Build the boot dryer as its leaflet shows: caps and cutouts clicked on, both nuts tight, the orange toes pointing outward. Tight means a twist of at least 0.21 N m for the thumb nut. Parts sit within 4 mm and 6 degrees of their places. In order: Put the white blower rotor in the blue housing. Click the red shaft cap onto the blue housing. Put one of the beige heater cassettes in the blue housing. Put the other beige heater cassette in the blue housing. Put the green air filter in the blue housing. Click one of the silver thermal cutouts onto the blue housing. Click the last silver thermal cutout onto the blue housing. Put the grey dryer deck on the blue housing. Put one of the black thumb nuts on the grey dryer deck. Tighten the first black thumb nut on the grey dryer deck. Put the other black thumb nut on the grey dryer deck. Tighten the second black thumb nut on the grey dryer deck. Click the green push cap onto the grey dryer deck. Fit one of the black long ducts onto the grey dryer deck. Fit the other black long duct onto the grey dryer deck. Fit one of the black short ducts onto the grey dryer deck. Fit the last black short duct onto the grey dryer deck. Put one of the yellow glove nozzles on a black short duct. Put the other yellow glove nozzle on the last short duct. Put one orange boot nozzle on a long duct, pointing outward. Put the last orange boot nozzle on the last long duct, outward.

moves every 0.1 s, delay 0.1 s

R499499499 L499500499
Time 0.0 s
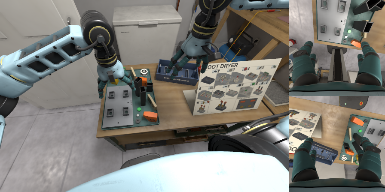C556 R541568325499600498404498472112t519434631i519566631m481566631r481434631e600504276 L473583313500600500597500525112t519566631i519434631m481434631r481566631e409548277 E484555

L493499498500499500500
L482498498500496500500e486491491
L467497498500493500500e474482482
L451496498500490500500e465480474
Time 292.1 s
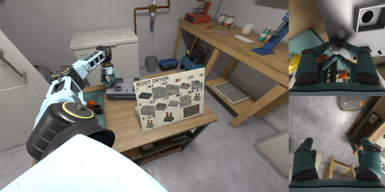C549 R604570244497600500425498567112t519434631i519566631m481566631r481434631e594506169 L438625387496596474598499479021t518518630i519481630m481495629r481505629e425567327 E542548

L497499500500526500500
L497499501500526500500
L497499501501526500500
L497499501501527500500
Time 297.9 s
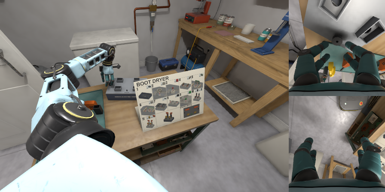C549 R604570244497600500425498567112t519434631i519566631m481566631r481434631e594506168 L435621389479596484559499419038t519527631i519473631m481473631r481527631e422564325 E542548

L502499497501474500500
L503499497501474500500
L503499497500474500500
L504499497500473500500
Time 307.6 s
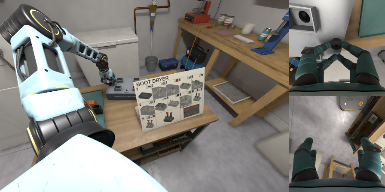C549 R604570244497600500425498567112t519434631i519566631m481566631r481434631e594506168 L437625396498596526400500495020t519517630i519480631m481496629r481506628e428523323 E542548

L502499497500527501500
L502499497500526501500
L502499497500526501500
L501499497500526500500
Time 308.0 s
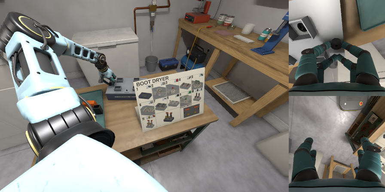C549 R604570244497600500425498567112t519434631i519566631m481566631r481434631e594506168 L439625396505596526403499523020t519517630i519480631m481496629r481506628e422526321 E542548

L501499497500527500500
L501499497500527500500
L501498496500527500500
L501498496500527500500
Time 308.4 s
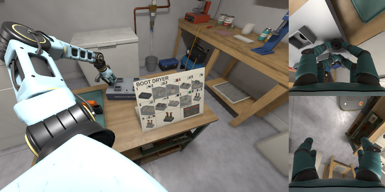C549 R604570244497600500425498567112t519434631i519566631m481566631r481434631e594506168 L440625396513596523413499550020t519517630i519480631m481496629r481506628e418531319 E542548

L501498496500527500500
L500499496500527501500
L500498496500527501500t500483493
L499498496500527501500
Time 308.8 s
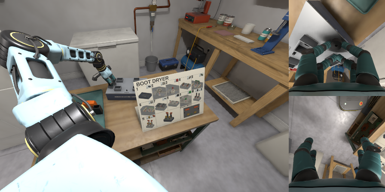C549 R604570244497600500425498567112t519434631i519566631m481566631r481434631e594506168 L441625395519596519431500572020t519517630i519480631m481496629r481506628e415535319 E542548

L499498496500527500500
L499499496500527500500
L499499496500527500500
L499498495501527500500
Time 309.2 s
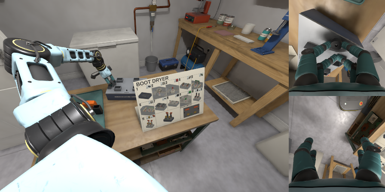C549 R604570244497600500425498567112t519434631i519566631m481566631r481434631e594506168 L442625394524596512455500589020t519517630i519480631m481496629r481506628e414539319 E542548

L499498496501526500500
L498498496500526500500
L498499495500526501500
L497499495500527501500i500532483
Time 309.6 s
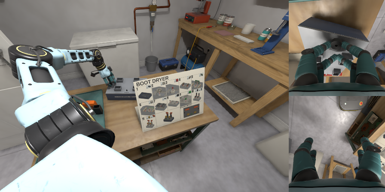C549 R604570244497600500425498567112t519434631i519566631m481566631r481434631e594506168 L443625393527596505482500598021t519517630i519480631m481496629r481506628e413544319 E542548

L497498495501527501500
L497498495500527500500
L497498495500527500500
L497498496500526500500
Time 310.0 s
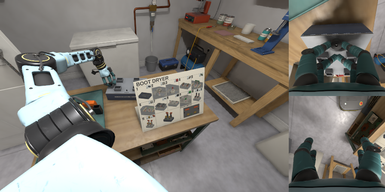C549 R604570244497600500425498567112t519434631i519566631m481566631r481434631e594506168 L443625391527596498511499599021t519517630i519480631m481496629r481506628e413550320 E542548

L496499496500526500500
L496499496501526501500
L496499496501527501500
L496499496500527501500
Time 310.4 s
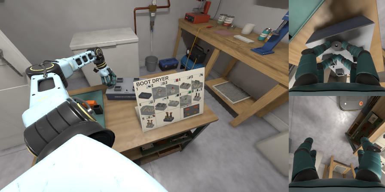C549 R604570244497600500425498567112t519434631i519566631m481566631r481434631e594506168 L442625390525596490538499592021t519517630i519481631m481496629r481506628e415559321 E542548

L496499496500527501500
L496499497500527500500
L495499497500527500500
L495499497500526500500
